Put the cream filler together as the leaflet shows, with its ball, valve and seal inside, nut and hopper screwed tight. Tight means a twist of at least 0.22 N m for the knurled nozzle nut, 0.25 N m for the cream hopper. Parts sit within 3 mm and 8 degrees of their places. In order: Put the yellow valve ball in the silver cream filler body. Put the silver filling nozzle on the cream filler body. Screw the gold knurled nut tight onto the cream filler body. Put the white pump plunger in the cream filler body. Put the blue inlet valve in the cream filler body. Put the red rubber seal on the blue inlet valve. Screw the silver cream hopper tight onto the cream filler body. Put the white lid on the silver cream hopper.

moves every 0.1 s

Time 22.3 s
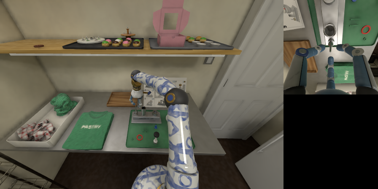C536 R491633402503600502443503418037t500474646i523513647m477513646e536564334

R547496481499517501500
R553497478499519501500
R556499475499521501500e529478467
R557500474499521501500e526480466
R557501474499521501500
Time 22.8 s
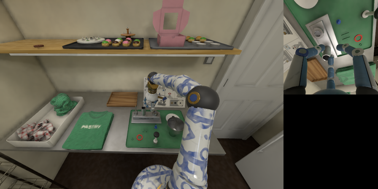C536 R518632391501600501419501442037t500474646i523513647m477513646e551552318

R557500475498521501500
R557499476498521501500
R558499477498521501500
R558500477499520501500
R558500477499520500500
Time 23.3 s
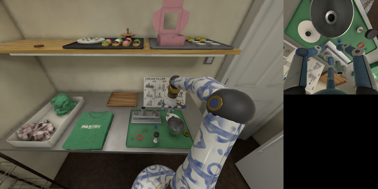C536 R548632380498600499403498476037t500474646i523513647m477513646e557545302

R557501476498521500500
R556502476498521501500
R553502477498519501500
R549503479499518500500
R540510484499514500500
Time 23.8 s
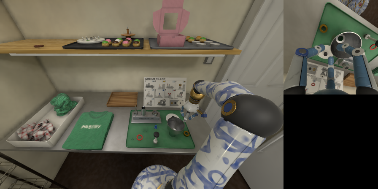C536 R576633368496600498401496511037t500474646i523513647m477513646e561543294

R530520489499510500500
R517532495499506499500e517509505
R507540497
R502544499
R501544500500500500500t500497500i503502500m497501500
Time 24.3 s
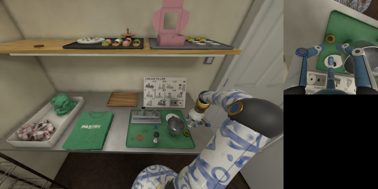C536 R585649365496600497402497521037t500474646i523513647m477513646e570548297

R500541500t500491500i508505500m492504500
R499536500t500490500i509505500m491505500
R499527500
R500517500i503502500
R500507500
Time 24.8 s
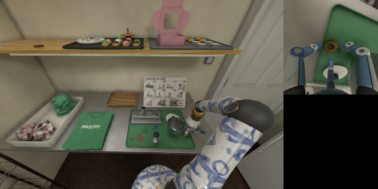C536 R585666365496600497402496522057t500464646i532518647m468518646e575554304

hold
R500500500
hold
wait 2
R501499496498500499500
R503498491496500498500
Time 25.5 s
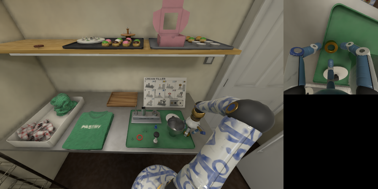C536 R585667365497600496402497522058t500463646i532518647m468518646e575554304

R504498484493500497500
R504499480491500497500
R503500483492500497500
R502502489494500498500
R502506495
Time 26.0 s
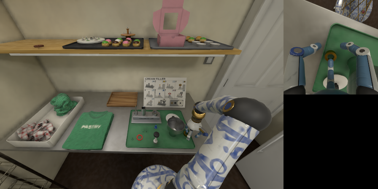C536 R587666357501599485402505522058t500463646i532518647m468518646e573553305

R501510499
R500510500
R500507500
R499504497500501500500
R498501494500503500500
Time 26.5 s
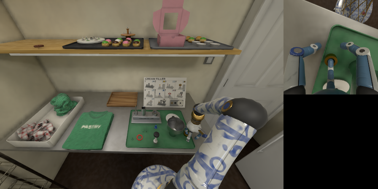C536 R587671356501599483403505522058t500463646i532518647m468518646e574555306

R495500489500506500500
R492499484500508500500
R491499480499510500500
R490499479499510500500m501500500
R490499479499511500500
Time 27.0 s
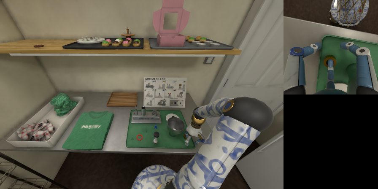C536 R584670348499599483407505536058t500463646i532518647m467519646e571551302

R490499478499511500500
R492499481499509500500m502500500
R494499486500507500500
R496499492
R498498496
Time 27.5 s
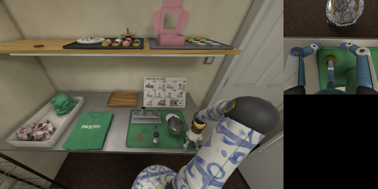C536 R580670340497599483413506549058t500463646i532518647m468519646e567547298

R499494499499500501500
R500490501500501501500
R500491504502503500500
R501494508504507499500m499500500
R501497515507512499500
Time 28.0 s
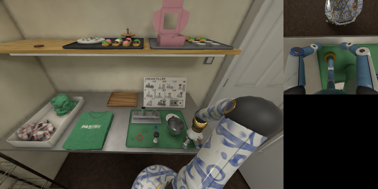C536 R580667341496599486415505553057t500463646i532518647m468519646e565546296

R501499521510516499500
R501500519510514499500
R500500513507510500500
R500500507504505500500
R500500503502502500500
